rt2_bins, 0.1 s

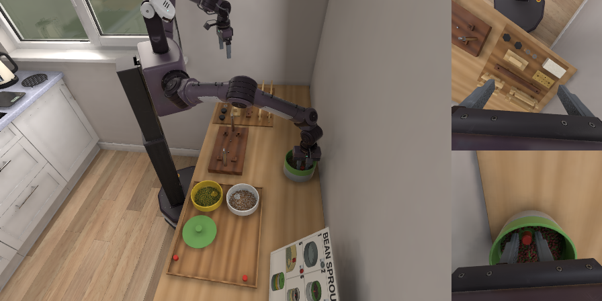R 516 -536 69, 0 0 -100, -91 42 0, 27. L 383 108 373, 0 0 -100, 0 100 0, 110. Base. Camera 10 -1100 956, 18 66 -73, 94 -33 -7

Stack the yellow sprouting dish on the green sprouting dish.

0 128 128 130 128 128 128 193 128 128 128 128 128 128 0 128 128 128
